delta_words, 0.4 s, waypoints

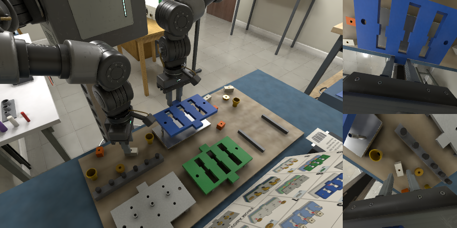R -140 487 350, 0 100 0, -1 0 -100, 35. L 8 452 518, 0 100 0, -82 0 -57, 29. Camera 554, 0 71 71, 100 1 0

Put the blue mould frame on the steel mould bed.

R right 0 L left 12 down 10 away 1 tipaway 0 close 29
